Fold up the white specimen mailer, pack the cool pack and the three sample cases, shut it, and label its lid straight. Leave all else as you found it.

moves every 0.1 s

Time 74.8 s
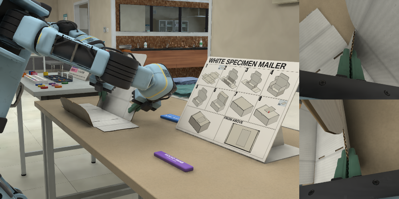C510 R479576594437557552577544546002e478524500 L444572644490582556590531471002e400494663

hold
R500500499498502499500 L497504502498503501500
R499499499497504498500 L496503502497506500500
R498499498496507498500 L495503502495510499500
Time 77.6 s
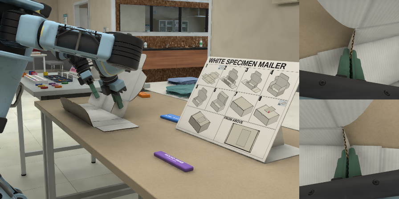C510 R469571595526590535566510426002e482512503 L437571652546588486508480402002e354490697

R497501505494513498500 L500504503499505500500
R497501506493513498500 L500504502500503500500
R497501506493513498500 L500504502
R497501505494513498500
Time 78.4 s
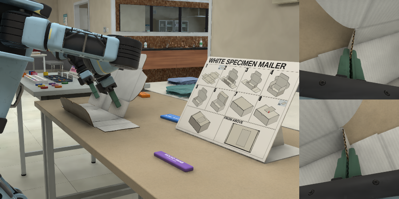C510 R467572599544590503529489405002e480514529 L437571653546587483504479402002e353489698

R497502505494514498500
R498502505494514498500e493496527
R499502506494513498500e493489528
R499502506494513498500e493488527
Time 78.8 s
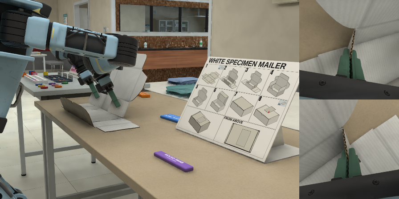C510 R467572601547587485507479402002e477512541 L437571653546587483505479402002e353489698

R499503505494513498500e492489526
R499502505494513498500e491489526
R499502505494513498500e490490524
R499502504495511498500e491492519
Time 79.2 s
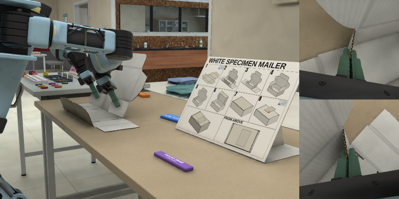C510 R467572603546583468486471405002e473508553 L437571653546587483504479402002e353489698

R500502503497507499500e493494513
R500501502498503500500
hold
R499501501500500501500
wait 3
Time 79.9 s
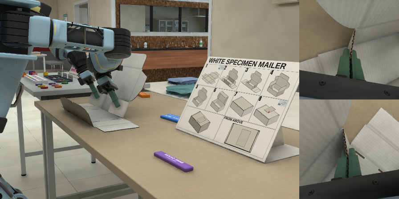C510 R467573604546581464481469407002e471506556 L437571653546587483504479402002e353489698

hold
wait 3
R499500500501497502500e503495497
R499500499503493502500e506491492
R500500497505489503500e509491485 L500504501501499502500
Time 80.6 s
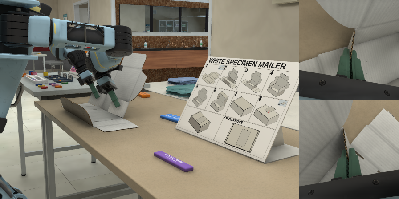C510 R466572603547583470488472405002e472504555 L437571653546587483504479402002e353489698

R500500496506486504500e511492480
R500500496506485504500
R500500496506485504500 L500504501501499501500
R501500496506485504500 L500504501502499502500
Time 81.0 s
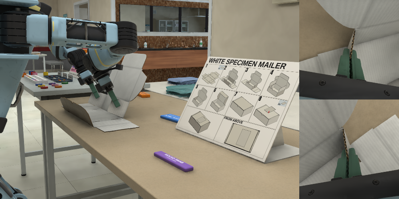C510 R466572601547588488511481402002e477501545 L437571653546587484506479402002e353489697

R501500496506485505500
R501500495506485505500 L500504501501499502500
R501501495506485504500e508503470
R501501496506485504500 L499504500502497502500
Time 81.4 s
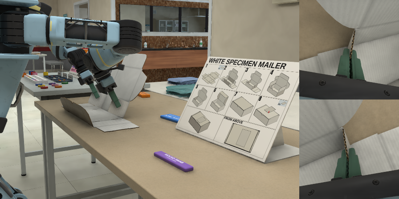C510 R467572599542590508535492407002e481501533 L437571652545588486508480402002e353489697

R501501496506485504500 L500504499503494502500
R502501495506485504500 L500504498504493503500
R502501495505485505500 L500504498504493503500
R503501496505486504500 L500504498504493503500
